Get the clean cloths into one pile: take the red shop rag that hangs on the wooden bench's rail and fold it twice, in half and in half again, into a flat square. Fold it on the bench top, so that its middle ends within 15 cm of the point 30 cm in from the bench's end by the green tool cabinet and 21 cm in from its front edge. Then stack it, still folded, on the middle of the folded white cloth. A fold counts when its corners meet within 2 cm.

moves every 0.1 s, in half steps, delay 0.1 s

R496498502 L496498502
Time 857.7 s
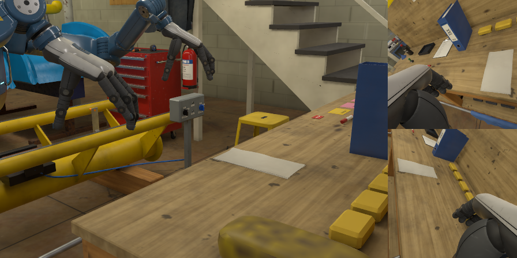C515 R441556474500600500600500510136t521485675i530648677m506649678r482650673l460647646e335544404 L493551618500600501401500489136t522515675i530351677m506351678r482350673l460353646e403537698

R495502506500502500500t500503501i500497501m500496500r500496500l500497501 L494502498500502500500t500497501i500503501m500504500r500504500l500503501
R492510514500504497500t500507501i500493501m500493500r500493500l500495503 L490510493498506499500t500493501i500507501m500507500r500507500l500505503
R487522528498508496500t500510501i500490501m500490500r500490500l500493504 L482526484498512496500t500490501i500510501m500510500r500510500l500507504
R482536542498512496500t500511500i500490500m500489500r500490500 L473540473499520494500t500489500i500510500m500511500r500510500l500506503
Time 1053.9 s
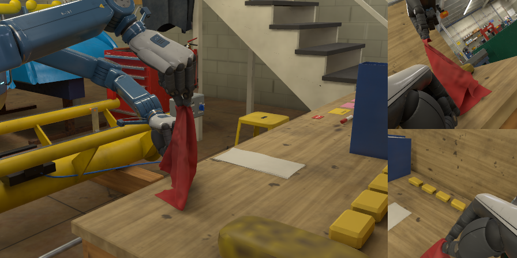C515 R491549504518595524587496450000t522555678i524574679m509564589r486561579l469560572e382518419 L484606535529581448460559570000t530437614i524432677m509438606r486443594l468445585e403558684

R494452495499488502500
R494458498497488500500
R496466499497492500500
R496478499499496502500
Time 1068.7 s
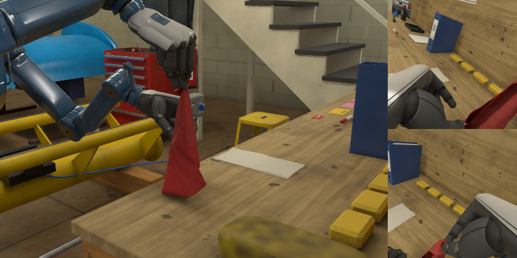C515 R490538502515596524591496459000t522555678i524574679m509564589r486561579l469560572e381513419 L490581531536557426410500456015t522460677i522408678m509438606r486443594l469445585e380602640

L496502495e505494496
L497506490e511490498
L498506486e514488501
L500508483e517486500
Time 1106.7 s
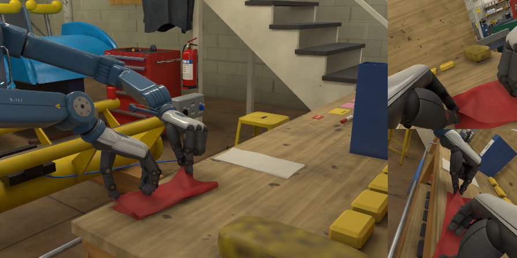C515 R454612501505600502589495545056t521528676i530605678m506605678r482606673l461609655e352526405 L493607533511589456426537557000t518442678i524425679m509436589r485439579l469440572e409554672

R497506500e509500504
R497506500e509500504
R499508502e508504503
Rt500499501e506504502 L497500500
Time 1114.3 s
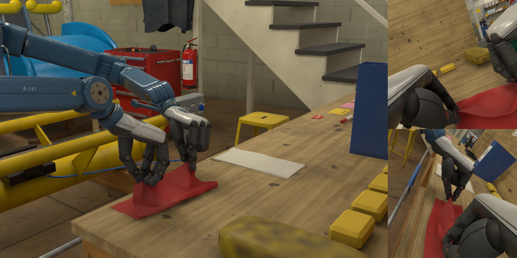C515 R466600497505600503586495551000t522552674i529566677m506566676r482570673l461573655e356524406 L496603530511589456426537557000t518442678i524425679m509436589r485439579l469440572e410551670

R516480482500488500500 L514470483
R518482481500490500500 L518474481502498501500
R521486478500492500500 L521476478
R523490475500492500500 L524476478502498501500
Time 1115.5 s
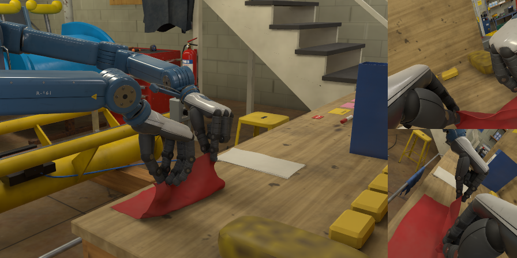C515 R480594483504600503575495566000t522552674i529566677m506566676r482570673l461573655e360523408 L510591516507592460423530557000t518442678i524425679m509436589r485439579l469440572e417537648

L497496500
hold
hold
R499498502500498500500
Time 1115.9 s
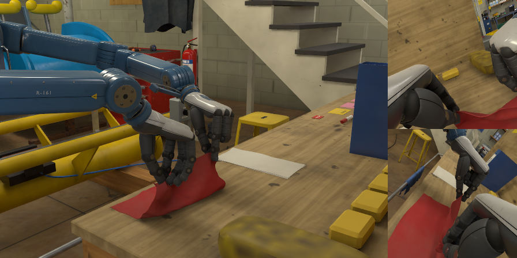C515 R481594482504600503575495566000t522552674i529566677m506566676r482570673l461573655e360523408 L511591516507592461423530557000t518442678i524425679m509436589r485439579l469440572e418536647

hold
hold
R496496502
hold
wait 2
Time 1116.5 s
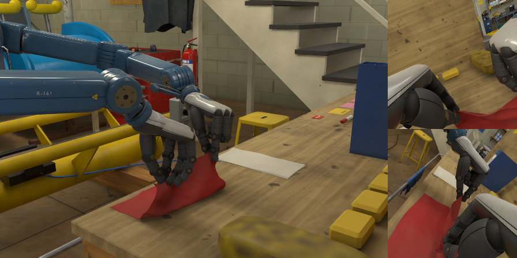C515 R481594482504600503575495566000t522552674i529566677m506566676r482570673l461573655e361524408 L511591516507592461423530556000t518442678i524425679m509436589r485439579l469440572e418537647

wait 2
R494498505 L494498505
R491500509 L489500509
R486504512500498500500e508498503 L485504514498500499500
R482508514500496500500 L482508519497502498500
R477510518500494500500 L475512521497502498500
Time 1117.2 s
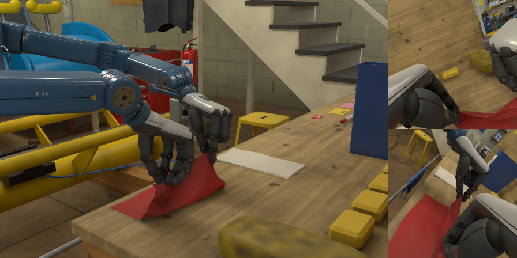C515 R479595484504600503574495567000t522552674i529566677m506566676r482570673l461573655e360523408 L509592518508592461423531556000t518442678i524425679m509436589r485439579l469440572e417537649

R472514522500494500500 L472514525
R474514523500494500500 L471514526498502499500
R475512521500494500500 L474514526497502498500
R478514521 L474518523497502498500
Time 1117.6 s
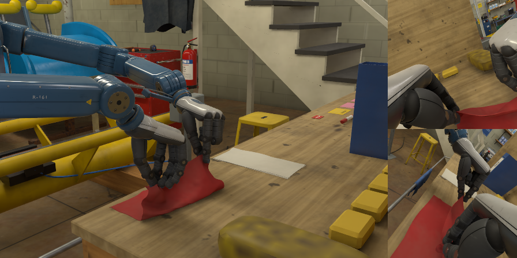C515 R474599487504600503571495570000t522552674i529566677m506566676r482570673l461573655e359523407 L505595522509591459424533556000t518442678i524425679m509436589r485439579l469440572e416541658

R479514519 L474520523e493516520
R478514521 L476518522498502499500e494512518
R479514519 L478518521e493514517
R479514519 L476518520e492518514
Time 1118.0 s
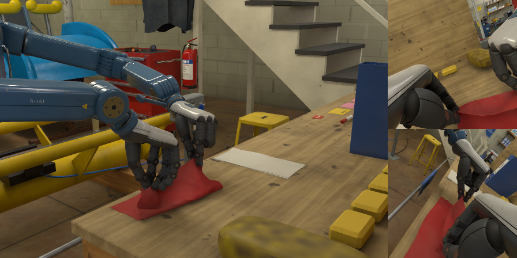C515 R470602492504600503570495571000t522552674i529566677m506566676r482570673l461573655e358524407 L500599527511590457426536557000t518442678i524425679m509436589r485439579l469440572e413546665

R480514518 L479516519498502499500e493516513
R482512514 L481516516e495512511
R485510514 L482516514e494512508
R485510514 L483514513e495508506
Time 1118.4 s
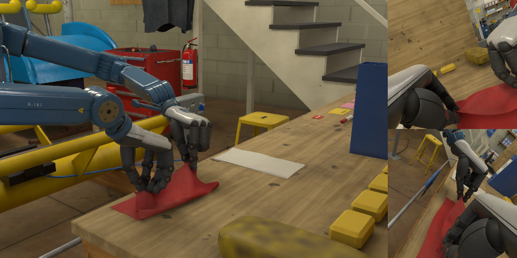C515 R466606495504600503570495571000t522552674i529566677m506566676r482570673l461573655e357524407 L496604531511589457427537557000t518442678i524425679m509436589r485439579l469440572e411550670

R486508512 L486512512
R489506509 L487510511
R491504509 L489508509
R493504507 L493506507
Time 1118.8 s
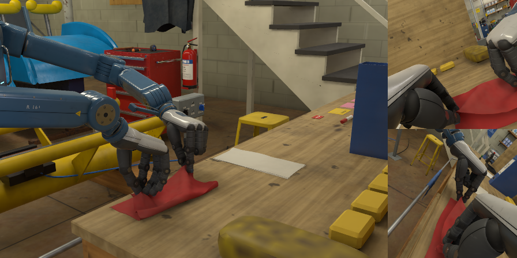C515 R464608497504600503570495571000t522552674i529566677m506566676r482570673l461573655e357525407 L493607533511589457427537557000t518442678i524425679m509436589r485439579l469440572e409552672

R494502505 L494504505
hold
hold
hold
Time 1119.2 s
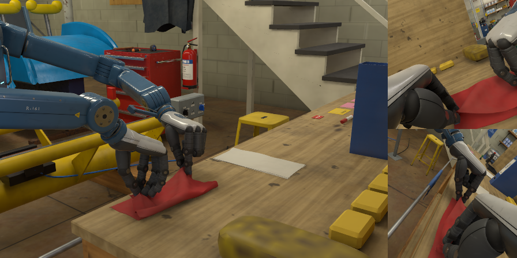C515 R463609498504600504570495571000t522552674i529566677m506566676r482570673l461573655e357525407 L492608534511589457426537557000t518442678i524425679m509436589r485439579l469440572e408554673

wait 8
R498500503 L496498502
R496502505500498500500 L495500504
R495506504 L495502504
R495510504499498502500 L494504505
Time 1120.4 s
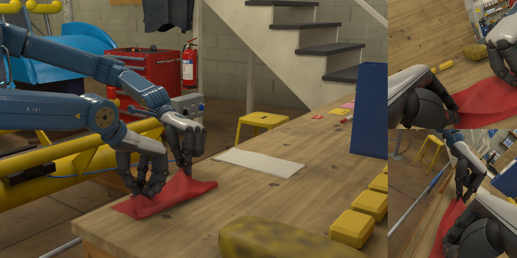C515 R463610498504600504569495572000t522552674i529566677m506566676r482570673l461573655e357525407 L492609534511589457426537557000t518442678i524425679m509436589r485439579l469440572e408554673

R496512505 L494506505
R496510505497498500500 L494506505
R495508504
R495506504500500500500 L496500502
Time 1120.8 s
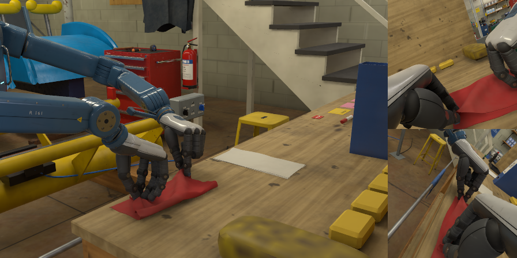C515 R462613498503600502569496573000t522552674i529566677m506566676r482570673l461573655e358526407 L491610535511589457426537557000t518442678i524425679m509436589r485439579l469440572e408555674

hold
hold
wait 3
R493504500
R489504495t501506498i500501500m500506501r499508501l498507501
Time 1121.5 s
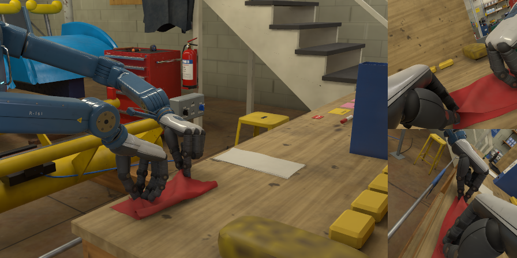C515 R462613498503600502569496573000t522552674i529566677m506566676r482570673l461573655e358526407 L491610535511589457427537557000t518442678i524425679m509436589r485439579l469440572e408555674

R487504493t500490501i501520503m500523503r499518501l497520502
R489504495t500477503i502534502m500529503r499534502l499531500
R491506496t500473503i500533501m500532502r501524499l501526499
R492506497t500480502i499527499m500522499r501512498
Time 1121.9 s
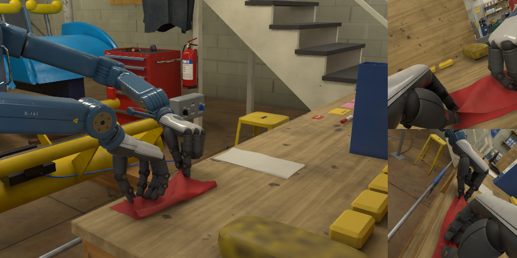C515 R460613497503600503569496573025t522542675i530586678m506590678r481595675l459598656e356526407 L491610535511589457427537557000t518442678i524425679m509436589r485439579l469440572e408555674

R492506494t500482501i498521497m500516498r501506498l501507499
R490508493t500484501i499513498m500504499r500505500
R490508493t500485501i501502501m500500501l501502500
R492508494t500495502i501501502m500502501r500502500
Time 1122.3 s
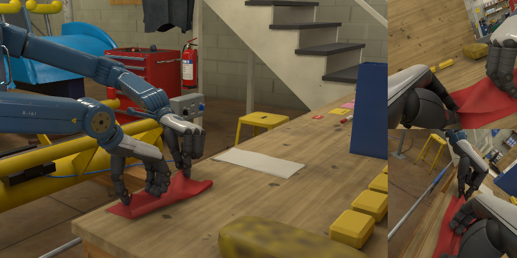C515 R460613496503600502569496573059t521530675i529613676m506608677r482605673l460608655e356525406 L491610535511589457427537557000t518442678i524425679m509436589r485439579l469440572e408555674

R492508494t501509500i501497501m500501500
R491508496t502519498i500494499m500499499
R491508496t502524496i500490499m500496499
R492508497t502518496m500496499r500499500
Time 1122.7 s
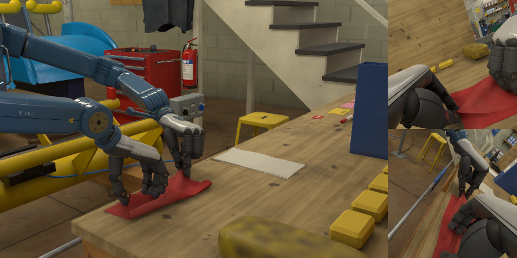C515 R458613495502600502569497572047t521539675i530607677m506607677r482606672l461609655e354525406 L491610534511589457427537557000t518442678i524425679m509436589r485439579l469440572e408555674

R492504497t501506499m500496500r500497500l500497500 L498498503
R492502497t499497501r500495500l500495500
R492502494t499493503i500500501m500498501
R492502494t499492503i500501501r500497500l500497500
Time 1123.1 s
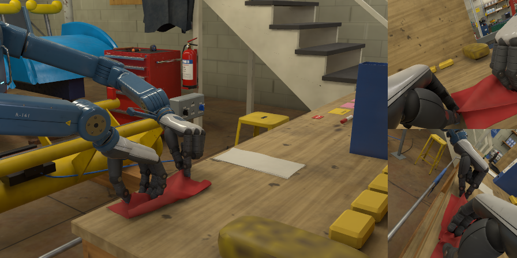C515 R458613494503600503569496573031t523550673i530602677m506603677r482602672l461605655e353524405 L491611535511589457426537557000t518442678i524425679m509436589r485439579l469440572e407555674

R491504496t499492503r500498500
R492504497r500498500l500498500
Rt500493502r500498500
Rl500498500
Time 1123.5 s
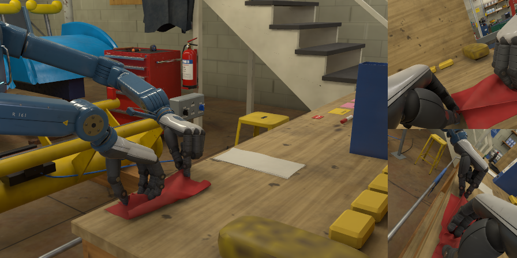C515 R457613493503600503569496573035t522547674i530604678m506602677r482600672l461603655e352524405 L491610535511589457427537557000t518442678i524425679m509436589r485439579l469440572e408555674

Rt500493502
hold
Rt499492502i500501500
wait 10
R496502499
R496498499
R496490502
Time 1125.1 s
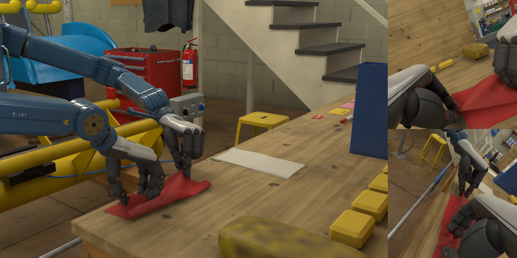C515 R457613493503600502569496573038t521544675i530605678m506602677r482599672l461601655e352524405 L491611535511589457427537557000t518442678i524425679m509436589r485439579l469440572e408555674

R496480502t500496501
R496470499
R492462497t500492500i500496500m500498500r500503500l500503500
R490456493t500489500i500499500m500502500r500506500l500507500
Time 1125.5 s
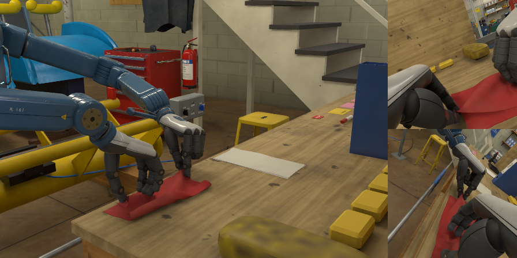C515 R456608493503600503569496573043t521539676i530605678m506602677r482599672l461601655e350523404 L491611534511589457427537557000t518442678i524425679m509436589r485439579l469440572e408555674

R488452489t500490500i500501500m500503500r500507500l500507500
R488454489
R490458490
R490468493
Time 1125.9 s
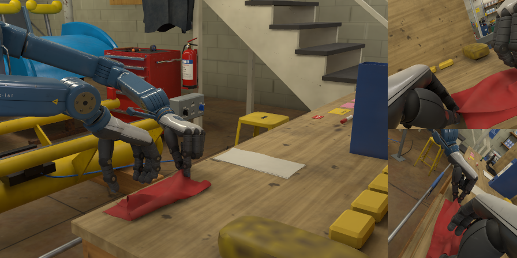C515 R454599490503600503569496572055t521528677i530605678m506605677r482606672l461608655e346520403 L491610535511589457427537557000t518442678i524425679m509436589r485439579l469440572e407555674

R494478498
R496488499
hold
hold
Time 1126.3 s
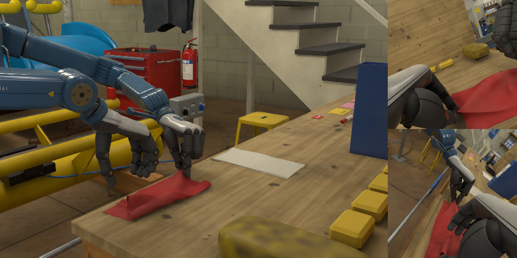C515 R453595489503600503569496572055t521528677i530605678m506605677r482606672l461608655e344518402 L491611535511589457427537557000t518442678i524425679m509436589r485439579l469440572e407555674

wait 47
Rt500502500
R497496500500502500500i500497500m500497500r500497500l500497500 L497492500
R495494496503506500500t501506499m500499500 L497486498
R493492490506510499500t500501500i500499500r500499500l500500499 L496478495
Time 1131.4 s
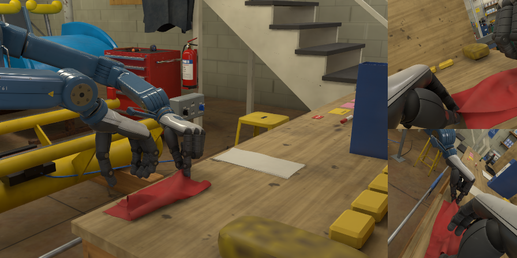C515 R453595489503600503570496572052t521530676i530603678m506604677r482605672l461607655e344518402 L491610534511589457426537557000t518442678i524425679m509436589r485439579l469440572e408555674

R489490485508512499500t500501500i500499500r500499500l500499500 L495470494
R488488479510516500500t500505499i500496499m500498500 L494462491
R488488476512520501500t500499500i500499500m500499500l500499500 L494458488
R486488475514522501500i500501500m500499500 L495456489
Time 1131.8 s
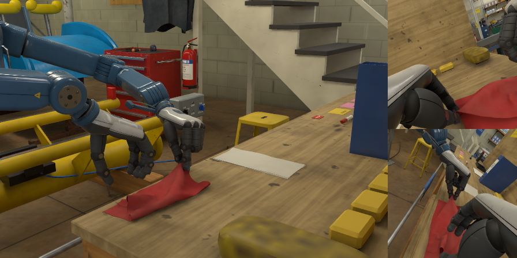C515 R452593485504599509577491563046t521534676i530600678m506603677r482603672l461606655e338516401 L491603532511589456426537557000t518442678i524425679m509436589r485439579l469440572e408553674

R486488475513522499500 L495456489e514470488
R485488477513520499500 L495456489
R486488478513520499500 L495456489
R488488476513522499500 L495456489
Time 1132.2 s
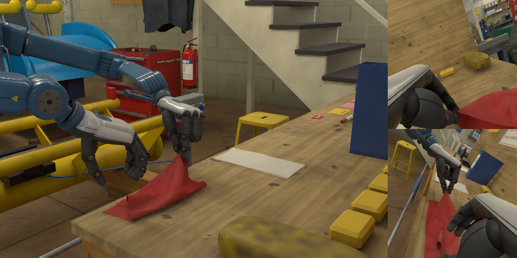C515 R449591480506598519586485549050t521531676i530602678m506602677r482603672l461606655e328512399 L491594529511589457426537557000t518442678i524425679m509436589r485439579l469440572e411548673

R488490479513522499500 L495454486
R490490480514522501500e474496499 L495450486502500501500
R494492484514522501500 L494450484
R498490486513524499500 L494448484504498501500
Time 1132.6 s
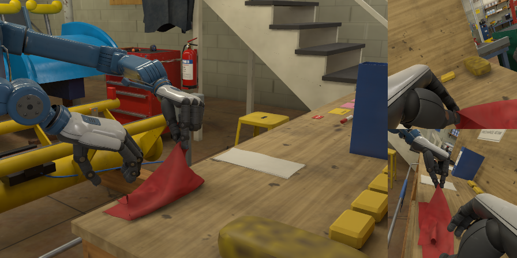C515 R448589475510595528593481531050t521531676i530602678m506602677r482603672l461606655e320509399 L490585526511590457426536557000t518442678i524425679m509436589r485439579l469440572e413543671

R500494490514524501500 L493446483506498499500
R503492490514524501500 L493442483506498499500e514458473
R503492490514524501500 L494442481e514454473
R501492491513524499500 L494444481504500501500e513458468
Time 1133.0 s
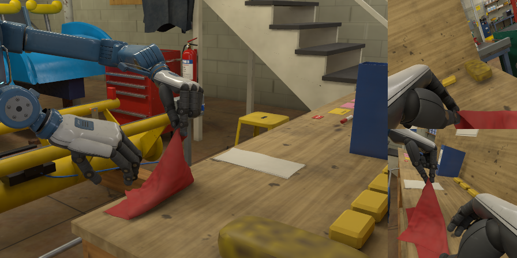C515 R449588472515592536597479512050t521531676i530602678m506602677r482603672l461606655e315508399 L489573522511591460425534557000t518442678i524425679m509436589r485439579l469440572e415535667

R501494491513524499500 L493444483506498502500e511462468
R503492490514524498500 L493442483506498499500e509462470
R501494491516524499500 L494444481506498499500e509460467
R501494491514524501500 L496444482e508460469
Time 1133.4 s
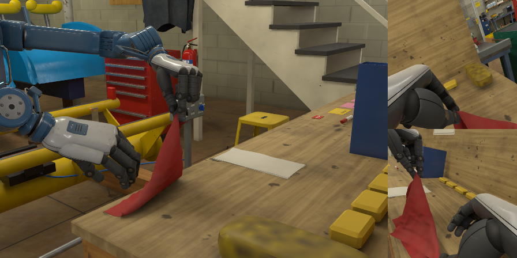C515 R450587470523587543597479491050t521531676i530602678m506602677r482603672l461606655e312508399 L488562518511593464425531558000t518442678i524425679m509436589r485439579l469440572e418526662

R502494494514524501500 L494444484504500501500
R504494495513524499500 L495450486504500501500
R502492497513524499500 L495450489504498501500
R503494500513522499500 L499454492503498500500
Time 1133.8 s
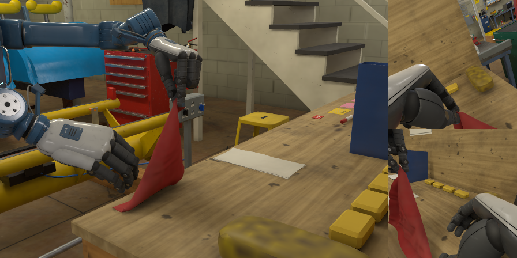C515 R451586468531582547594481472050t521531676i530602678m506602677r482603672l461606655e309511399 L488551514510594467424529558000t518442678i524425679m509436589r485439579l469440572e419518657

R503494502512520501500 L499456492503498500500
R503494502510520500500 L499460494504498501500
R505494504510520500500 L499458494
R505496504513518499500 L499458494504500498500e500466476
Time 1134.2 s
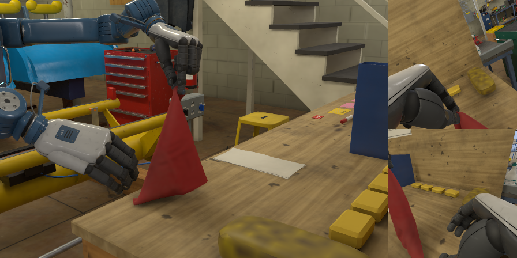C515 R453585468539578549588485455050t521531676i530602678m506602677r482603672l461606655e308514399 L489542512510595470423527558000t518442678i524425679m509436589r485439579l469440572e419512653

R503496502513518499500 L499458494504500498500
R503494502510520500500 L499456494503498500500
R505494504510520500500 L498460496503498500500
R504496505510516500500 L498464496503500500500
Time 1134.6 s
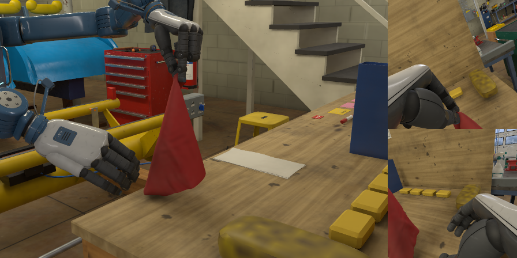C515 R455584469546573550580489441050t521531676i530602678m506602677r482603672l461606655e309516399 L489534511511595472423526558000t518442678i524425679m509436589r485439579l469440572e419505649

R502496504507514500500 L500470497503500500500
R500496503504510501500 L498476499
R500496503504506501500 L497484500
L497492500
